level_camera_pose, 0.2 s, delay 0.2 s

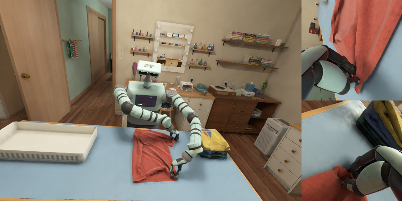R 262 702 862, 0 100 0, 100 0 2, 0, tips 14 35 102, 18 48 105, 3 46 104. L 224 700 539, 1 90 -43, 100 0 2, 0, tips 12 -38 102, 17 -48 105, 4 -43 103. Base. Camera 1514, 5 41 91, 99 -11 0
R566676466500600500600500502000t500500500i500500500m500500500 L556675385501590457600500502000t500500500i500500500m500500500 B500500500

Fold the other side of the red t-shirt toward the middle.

R563670465503600500600497502000t501512495i499489496m500496499 L554673385504590457600497504000t502488495i499511496m500501499
